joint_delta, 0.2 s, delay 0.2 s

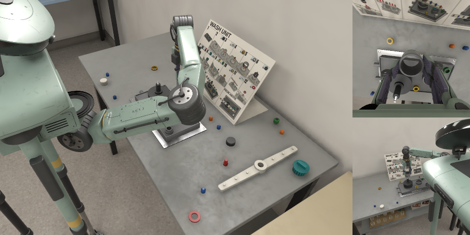R joints 38 108 -76 101 -71 99 60, 691 127 128, 2 0 -100, 12 -99 0, 54. Torso joints 615. Base. Camera 189 -690 824, 36 63 -69, 87 -50 0

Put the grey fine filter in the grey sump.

R648482569650541517516492 B500500500
